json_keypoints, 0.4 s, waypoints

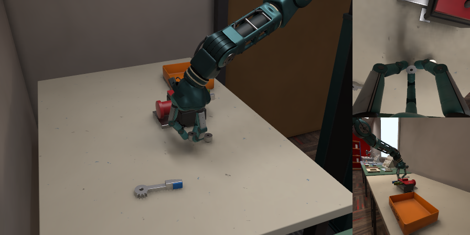R 538 106 40, -2 0 -100, -96 28 2, 17, tips 0 -17 151, 15 9 151, -14 8 150. Base. Camera 782 850 535, -23 -84 -49, -96 28 -3
{"arm": {"points": [540.2, 105.3, 159.8, 555.8, 100.5, 39.4, 520.0, 110.8, 40.1], "thumb": [0.0, -17.2, 151.0], "index": [14.7, 8.5, 151.0], "middle": [-14.4, 8.3, 150.2]}, "base": [0.0, 0.0, 0.000]}

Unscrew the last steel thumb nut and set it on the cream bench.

{"arm": {"points": [537.5, 105.3, 137.9, 558.0, 99.8, 17.9, 517.2, 110.8, 17.9], "thumb": [1.0, 11.0, 132.8], "index": [-21.2, -11.5, 121.0], "middle": [20.6, -7.7, 123.2]}, "base": [0.1, 0.0, 0.000]}
